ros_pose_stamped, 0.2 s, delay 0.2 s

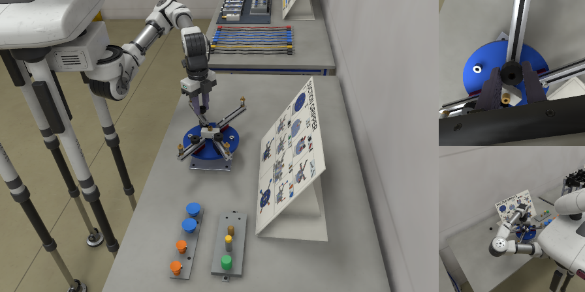R 545 -55 160, 0 0 -100, 70 71 0, 28. Base. Camera 661 -1060 820, -5 77 -63, 100 2 -5
pose: {position: {x: 0.5452, y: -0.0548, z: 0.1595}, orientation: {x: 0.381, y: 0.925, z: 0.001, w: 0.002}}
gripper: {position: 0.0280}
base: {forward: 0.0000, left: 0.0000, turn_left: 0.000}

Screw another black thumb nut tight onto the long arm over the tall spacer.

pose: {position: {x: 0.5445, y: -0.0534, z: 0.1566}, orientation: {x: 0.381, y: 0.925, z: 0.001, w: 0.002}}
gripper: {position: 0.0000}
base: {forward: 0.0001, left: 0.0001, turn_left: 0.000}
